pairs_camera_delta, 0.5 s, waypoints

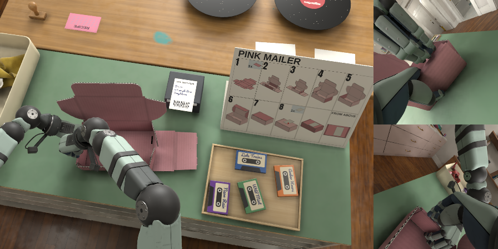R -334 91 1056, 0 38 92, -100 -5 2, 0, tips 10 41 102, 17 38 104, 2 41 105, -10 42 102. L -335 64 1146, 20 41 89, -97 -1 22, 3, tips 13 -32 103, 17 -49 105, 4 -48 104, -10 -48 101. Base. Camera 1100, 1 -38 -92

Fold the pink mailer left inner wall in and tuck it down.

R: position x=+2 y=+2 z=+5 rotation rx=-0.2 ry=-0.2 rz=-0.6 thumb thumb_x=+5 thumb_y=+16 thumb_z=-8 index index_x=-1 index_y=-11 index_z=-5 middle middle_x=+3 middle_y=-8 middle_z=-3 ring ring_x=+0 ring_y=-4 ring_z=+0 | L: position x=+0 y=+0 z=+0 rotation rx=+0.0 ry=+0.2 rz=-0.1 grip=-3 thumb thumb_x=-1 thumb_y=-28 thumb_z=-15 index index_x=-1 index_y=+21 index_z=-10 middle middle_x=+0 middle_y=+9 middle_z=-5 ring ring_x=+0 ring_y=+3 ring_z=-1 | base forward=+0 left=+0 turn_left=+0.0
